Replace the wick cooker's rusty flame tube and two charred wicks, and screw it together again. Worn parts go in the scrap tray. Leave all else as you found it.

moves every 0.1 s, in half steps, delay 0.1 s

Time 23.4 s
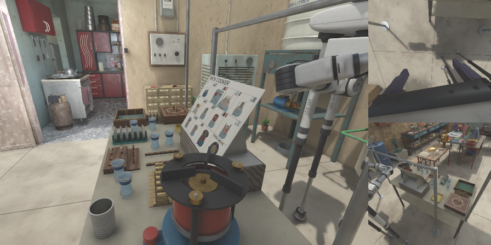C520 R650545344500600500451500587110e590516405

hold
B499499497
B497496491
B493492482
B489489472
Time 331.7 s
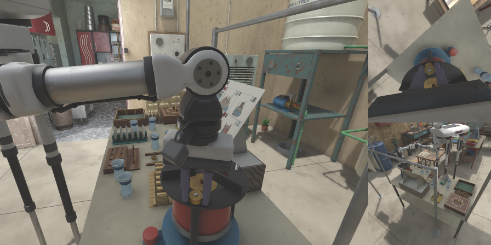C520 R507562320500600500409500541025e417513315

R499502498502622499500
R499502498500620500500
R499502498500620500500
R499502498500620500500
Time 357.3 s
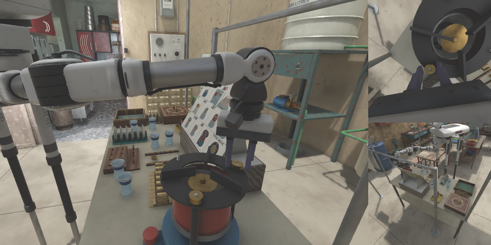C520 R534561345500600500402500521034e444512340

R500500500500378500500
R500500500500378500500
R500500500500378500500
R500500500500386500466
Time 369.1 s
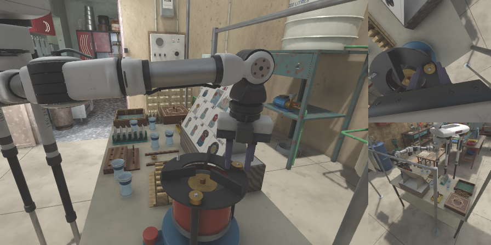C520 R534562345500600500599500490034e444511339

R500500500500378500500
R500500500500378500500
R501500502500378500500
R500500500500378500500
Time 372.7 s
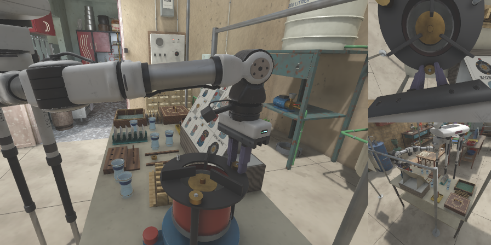C520 R534562345500600500462500593024e444513339

R503500497500620500500
R503500497500620500500
R503500497500618500500
R503500497500620500500
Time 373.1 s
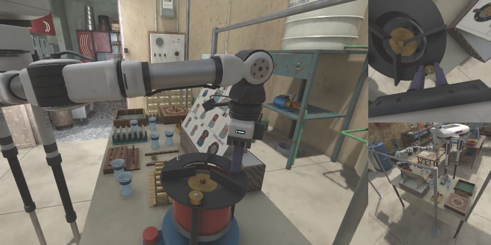C520 R534562345500600501547500588024e444512339

R502500495498614501500
R502500495498574501500
hold
R499500498500508500500
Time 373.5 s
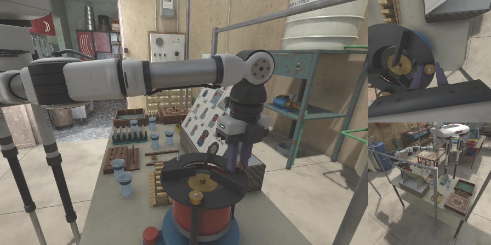C520 R534562345500600500593500536026e444512340

hold
R499500498500504500517
hold
hold
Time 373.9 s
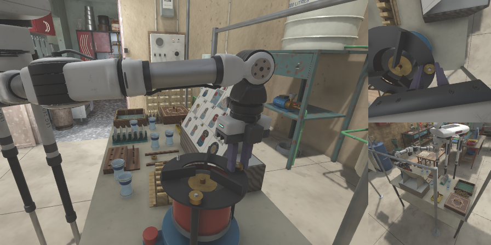C520 R534562345500600501594500533028e444512340

R500500500
hold
hold
hold
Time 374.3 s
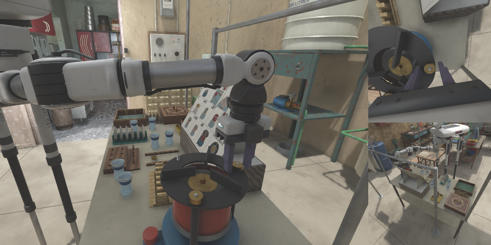C520 R534562345500600500595500532042e444512340

hold
R500480500
R498462501
R490454512500496500500
R480458527500488500500
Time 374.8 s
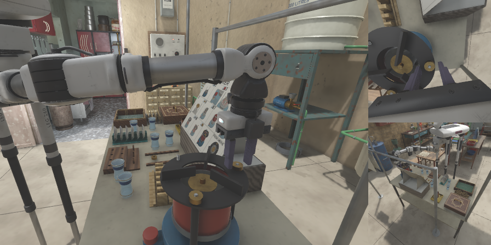C520 R534558345500600500595500532042e444510340

R467462548500474500500
R450468567500458500500
R440482580500442500500e472496465
R437498585500430500500
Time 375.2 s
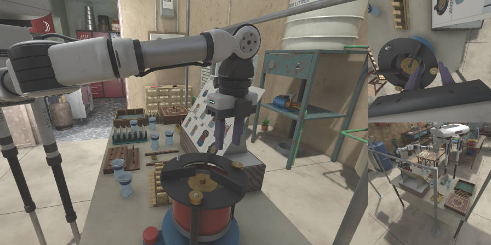C520 R527550355500600500587500549042e440505336

R440520586500424500500
R444536584501424502500
R445544584501424502500
R447550581503422501500
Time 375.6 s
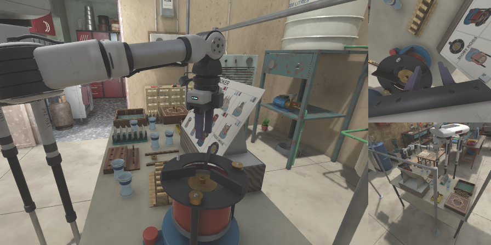C520 R515553372501600499551500586042e436507330

R447556577503424501500
R448558574501424502500
R450560572500424500500
R450560572500424500500
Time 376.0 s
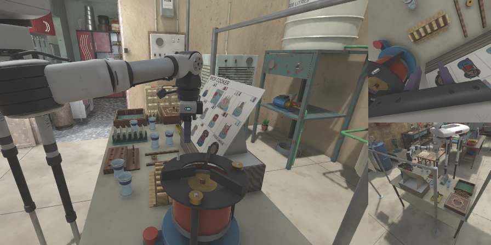C520 R504564389500600500496500600042e436513330

R450560572501426502500
R450562574501426502500
R446562575500424500500e521542522
R446562573502424499500
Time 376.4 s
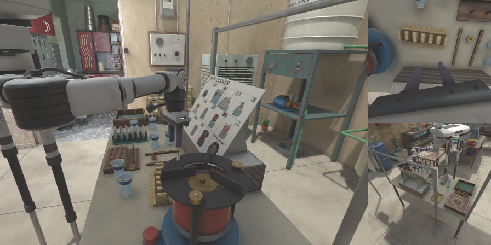C520 R493577405500600500444500583042e440520333

R448560572502426499500
R449560570500426500500
R448560572500426500500
R447560570500428500500
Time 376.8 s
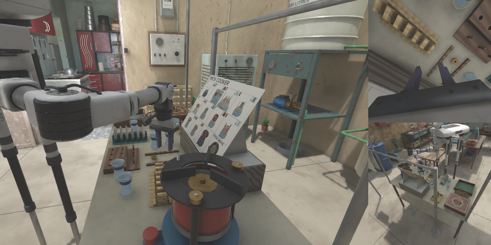C520 R481592423500600500406501534042e446529341

R448556568500438500500
R453552564500452500500
R461544550501472502500
R472532534501486502500
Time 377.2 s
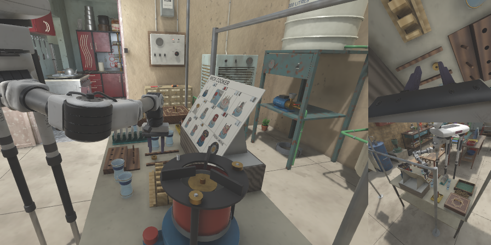C520 R472603435501600500400501495042e450532348

R485516516
hold
hold
hold
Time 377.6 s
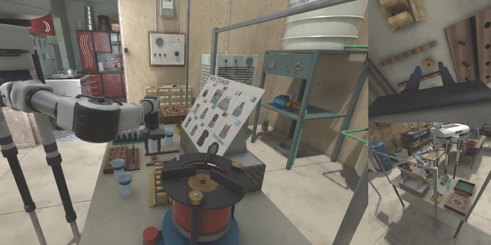C520 R468607440500600500401500489042e452535352

hold
R503508501
R504520501
R504534501
R502542499
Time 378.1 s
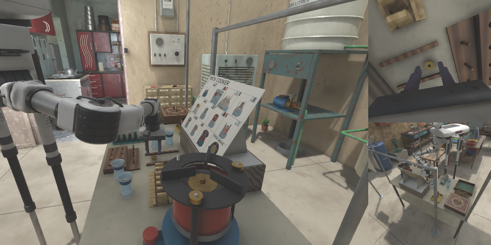C520 R468610440500600500401500489042e452536352

R499530498
hold
R500500500
R500500500501500497460
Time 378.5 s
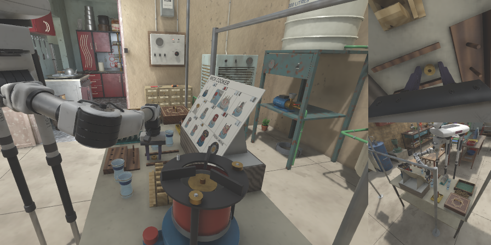C520 R468615440500600500401500489042e452538353

R500500500499500498460
R500500500500500500460
hold
hold
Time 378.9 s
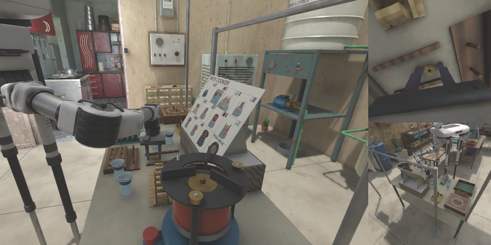C520 R468615440500600500401500489038e452538353

R500500500500500500469
hold
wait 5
R500490500
R500480500
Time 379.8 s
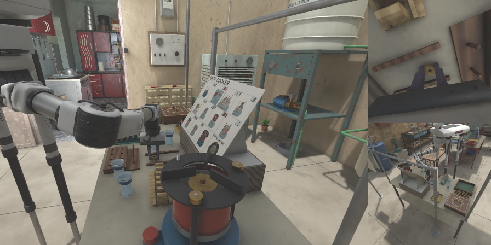C520 R468614440500600500401500489024e452538352

R500476500
R500476500e499496498
R500484500
hold
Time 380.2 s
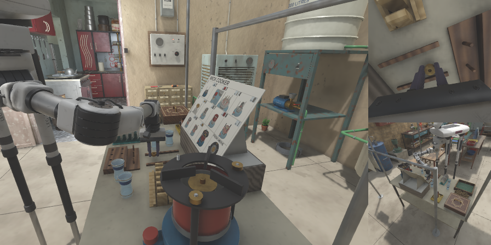C520 R469609440500600500401500489024e451537352

hold
R508484482500494500500
R517466460500488500500
R527446439500474500500
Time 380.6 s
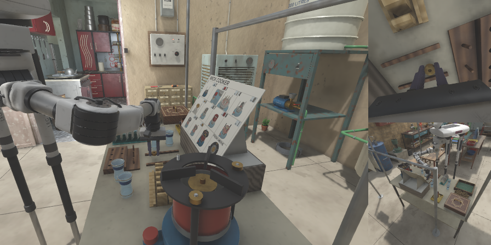C520 R470606436501600500401501485024e450534348

R533436426500460500500
R534430419500448500500
R532428418498444501500
R531426421498442501500
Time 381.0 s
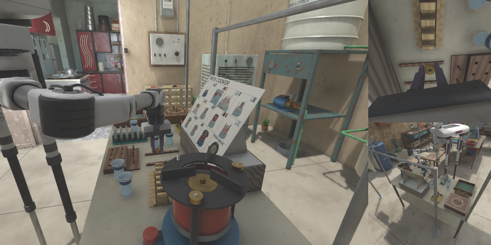C520 R476594422501600501410501457024e444526339

R531426423498442501500e459464451
R533428420500442500500
R534430419500442500500
R536432417498440501500
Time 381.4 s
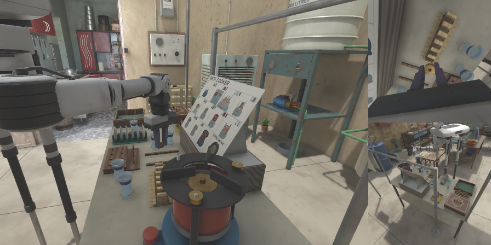C520 R482578404501600501436501423024e435518328

R537432416498440501500
R535436415498442501500
R534442411500442500500
R532446407500442500500
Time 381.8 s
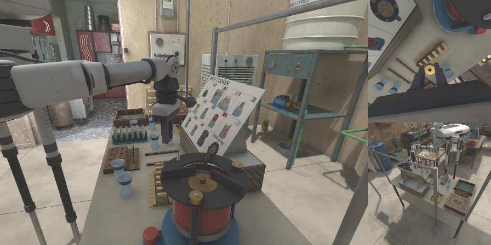C520 R489564386500600500474500403024e428512322

R529450404500442500500
R527458405498446501500
R528466409497456499500
R524474425499470498500
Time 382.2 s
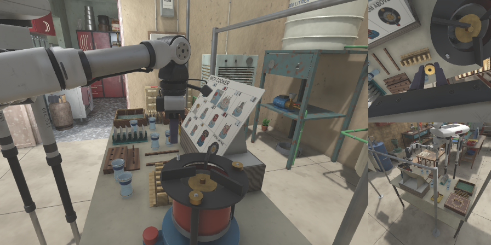C520 R495554366500600501514501401024e421510318

R519482446500484500500
R511490472
hold
R500500500
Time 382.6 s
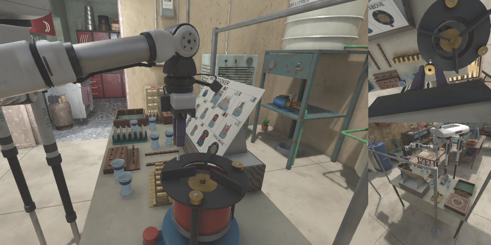C520 R499551356500600501524501403024e419509316

hold
hold
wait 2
R502516499
R501530497
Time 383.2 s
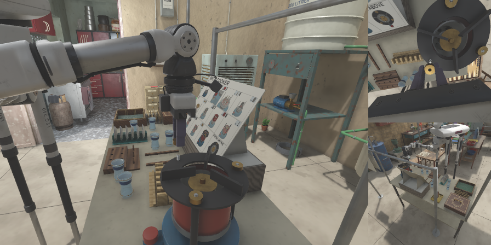C520 R499551356500600500524500403024e419509317

R501532497
R501524497
R501522497
R500520500
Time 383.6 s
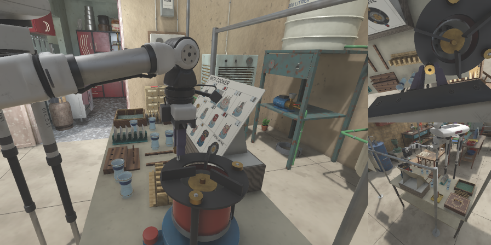C520 R499557356500600500524500403024e419512316

R500512500
hold
hold
R502502499497500499500
R504504499
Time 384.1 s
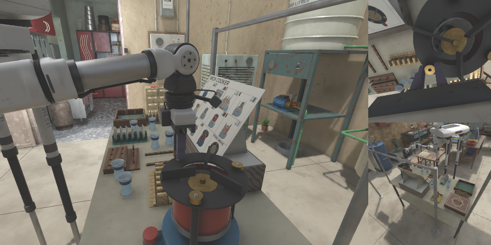C520 R499559356500600501524501403024e419513316

R504508499
R504512499500508500500
R505510496499548498500
R504508494499592498500
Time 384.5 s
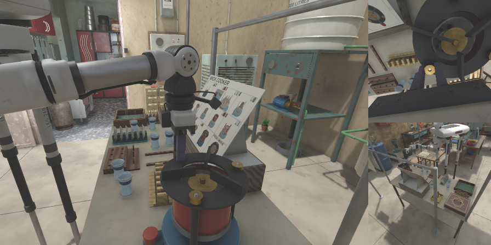C520 R499560356500600500522500403024e419514316

R504508494499616498500
R504508492499620498500
R502508493499620498500e494502496
R502508493499622498500e494502496
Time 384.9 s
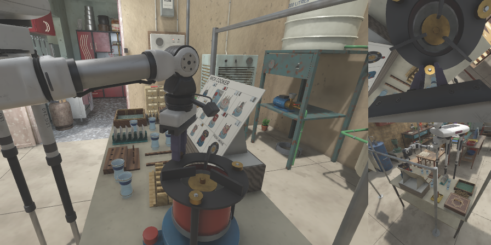C520 R499560355500600500450500413024e418512316

R500508494499622498500e495492498
R501508496499620498500
R499508496500620500500
R499508496500620500500
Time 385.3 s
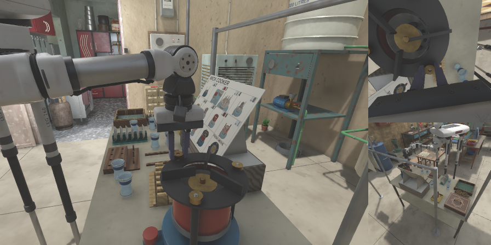C520 R498560355500600500400500494024e417510315

R499508496498622501500
R499510498498622501500
R499510498500620500500
R498510501500620500500
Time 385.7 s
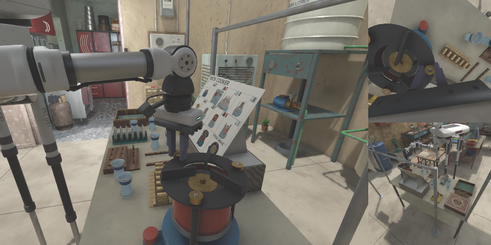C520 R498561355500600500431500573024e416506315

R500510500498620501500
R500508500500620500500
R501510502500622500500
R503510501500622500500
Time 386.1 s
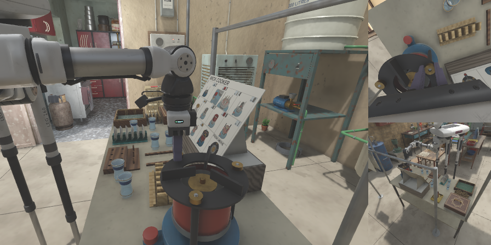C520 R498561356501600500500500600024e416503316

R503510501500620500500
R504510501501620502500e503484508
R504510501500620500500e502488506
R506510500500620500500e503484508
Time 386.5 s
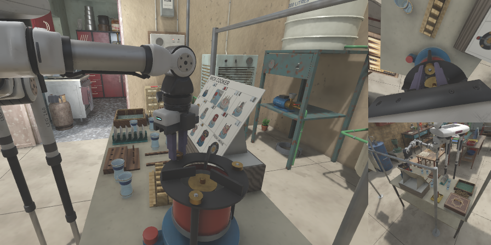C520 R498561356500600500577500564024e416498318

R506510500500620500500
R506510498500620500500
R508510497502622499500
R508510497500614500514
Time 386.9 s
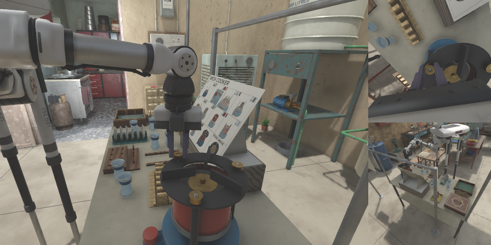C520 R498561356500600500596500472024e416492320

R508510497500572500510
hold
hold
R506510498499502498500
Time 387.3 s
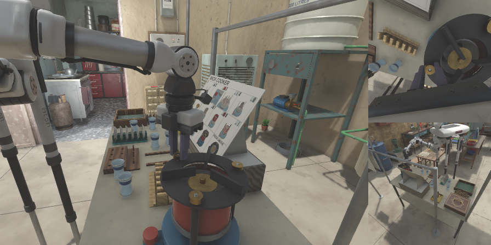C520 R498561356500600500575500434024e417490321

hold
hold
R502504499
R498498501500492500500
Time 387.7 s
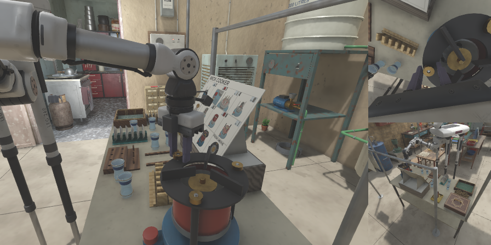C520 R499562356500600500575500434034e417490321

R498498501500450500500
R500500500500404500500
R499500498500382500500
R499500498500378500500
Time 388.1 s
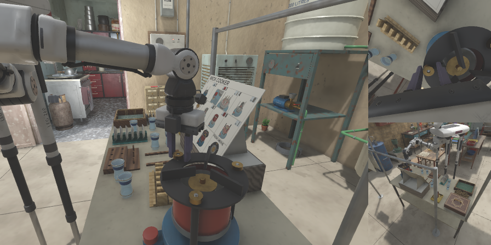C520 R499562356500600500597500475034e417494320

R500500500500378500500
R500500500500378500500
R500500500500378500500
R500500500500378500500e504530492
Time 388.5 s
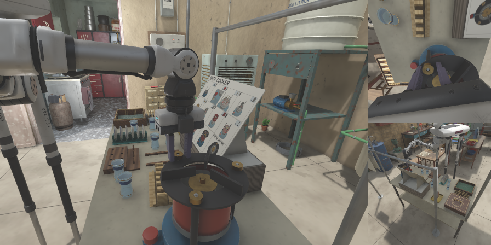C520 R499562356500600500586500550034e417498318

R500500500500378500500
R499500498500378500500
R499500498498378501500
R497500499500378500500
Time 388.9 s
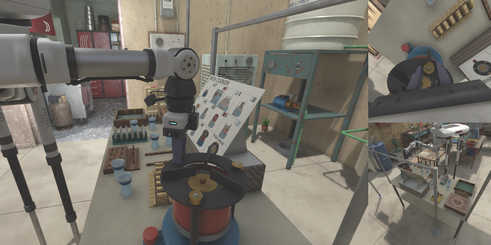C520 R499562355500600500515500599034e417503317

R498500501500378500500
R500500500500378500500
R501500502500378500500
R500502500500378500500
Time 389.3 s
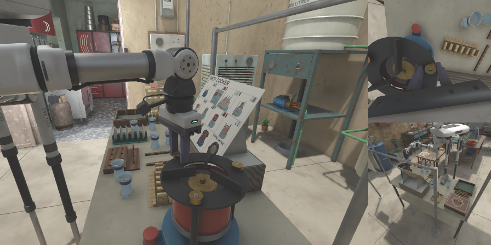C520 R499561355500600500424500565034e418508316

R500502500500378500500
R500500500500378500500
R500498500500378500500
R500498500500378500500
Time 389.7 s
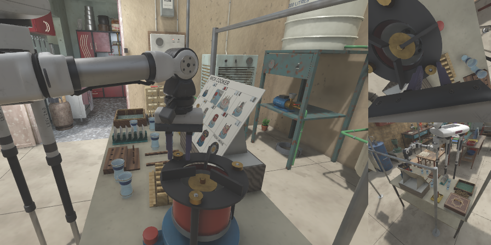C520 R499562356500600500400500492034e418510316

R500500500500378500500
R498502501500378500500
R497500499498378501500
R499498498498386501466
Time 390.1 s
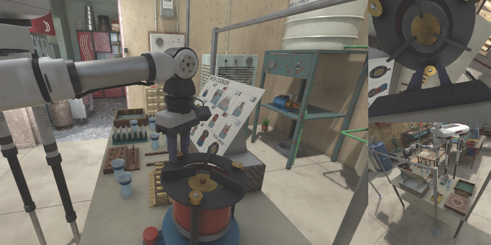C520 R499561356500600500444500417034e418512315

R500500500500428500500
R500502500500472500500
hold
hold
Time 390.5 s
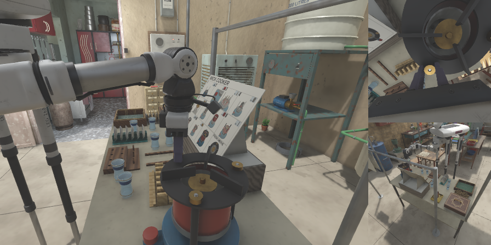C520 R498561356500600500496500400026e418513315

hold
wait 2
R499500498500552500500e500502500
R499500498500602500500
R499500498500622500500
